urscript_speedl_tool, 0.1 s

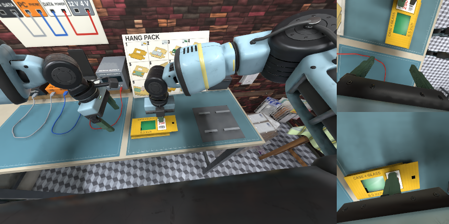R -34 421 289, 0 100 0, 99 0 10, 0. L -218 361 257, 21 98 2, 11 0 -99, 97. Base. Head -6 52. Camera 452, 0 79 62, 100 0 0

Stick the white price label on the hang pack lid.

speedl(in_tool([0.000, 0.000, -0.033, 0.00, 0.00, 0.00]), a=5) # right
rq_move(255) # right
speedl(in_tool([0.000, 0.000, 0.000, 0.00, 0.00, 0.00]), a=5) # left
rq_move(29) # left
set_base([0.000, 0.000, 0.00])
set_head([0.00, 0.00])
